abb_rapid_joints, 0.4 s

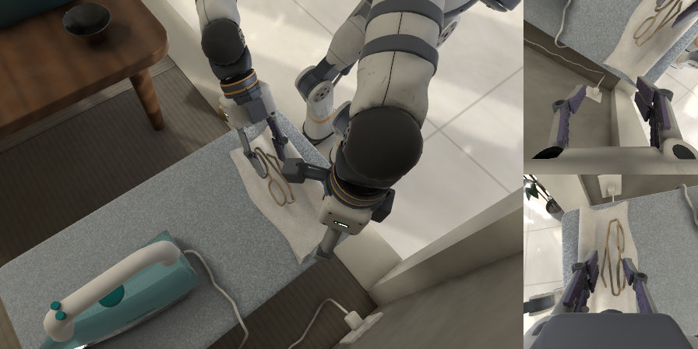R joints 121 -1 75 64 -60 -44 -28, 491 175 269, 0 61 -79, 99 -13 -10, 41. L joints 154 -8 -45 70 42 -72 82, 525 355 368, 0 0 -100, -85 -53 0, 80. Torso joints 310. Camera 725 422 879, -30 -34 -89, -80 60 4
T_ROB_R: MoveAbsJ [120.7,-0.6,75.1,64.1,-60.1,-44.3,-28.4], vmax, fine, tool0;
T_ROB_R: g_MoveTo 41.5;
T_ROB_L: MoveAbsJ [154.4,-7.9,-45.3,69.8,42.4,-72.4,82.1], vmax, fine, tool0;
T_ROB_L: g_MoveTo 80.4;
Set_torso [310.4];

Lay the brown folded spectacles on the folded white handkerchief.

T_ROB_R: MoveAbsJ [120.2,-1.7,74.4,63.2,-60.6,-43.2,-28.2], vmax, fine, tool0;
T_ROB_R: g_MoveTo 32.8;
T_ROB_L: MoveAbsJ [154.3,-7.8,-45.3,69.7,42.3,-72.4,82.1], vmax, fine, tool0;
